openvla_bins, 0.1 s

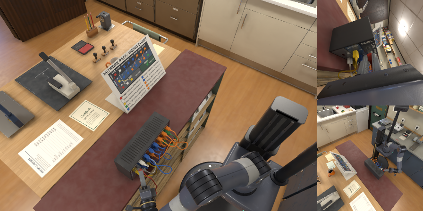R -81 321 1014, -26 -79 56, 0 -58 -82, 13. Base. Camera 2005, 0 -58 -82

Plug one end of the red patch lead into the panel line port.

128 128 128 128 128 128 1 128 128 128
